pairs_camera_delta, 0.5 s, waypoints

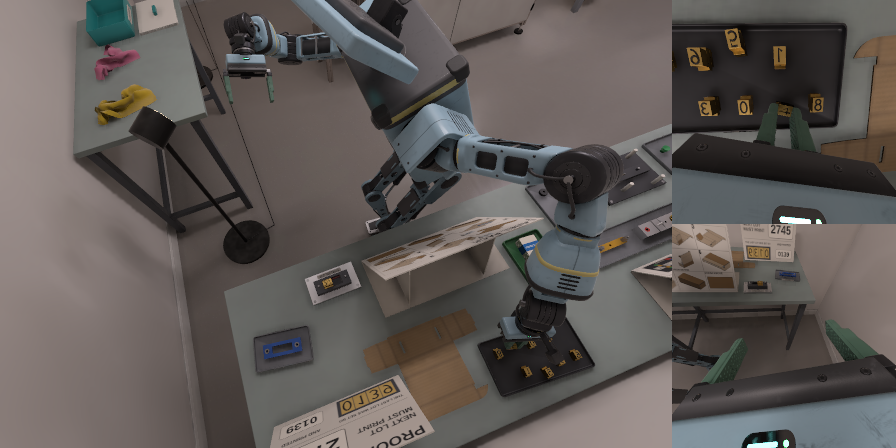R -255 -379 959, 15 99 5, -92 16 -35, 110. L 483 326 865, 10 66 74, -100 8 7, 18. Base. Camera 988, -8 -45 -89

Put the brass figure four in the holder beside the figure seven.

L: position x=-18 y=-18 z=-43 rotation rx=+0.5 ry=+0.4 rz=+1.4 grip=-6 | base forward=+0 left=+0 turn_left=+0.0
